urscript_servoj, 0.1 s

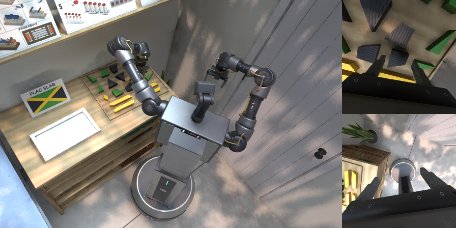R joints 139 3 -113 99 -62 45 -172, 456 -26 274, 0 0 -100, 0 -100 0, 110. L joints -35 128 11 117 -50 14 22, 415 481 70, 0 0 -100, 90 -45 0, 72. Torso joints 680. Base. Camera -751 63 1574, 54 5 -84, 35 -92 17
servoj([2.4243, 0.0444, -1.9726, 1.7196, -1.0739, 0.7911, -3.0101]) # right
rq_move(0) # right
servoj([-0.6139, 2.2329, 0.1860, 2.0460, -0.8656, 0.2401, 0.3760]) # left
rq_move(88) # left
set_torso([0.680])
set_base([0.000, 0.000, 0.0000])

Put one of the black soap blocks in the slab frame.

servoj([-0.6158, 2.2317, 0.1821, 2.0642, -0.8582, 0.2250, 0.3274]) # left
set_base([0.000, 0.000, 0.0002])
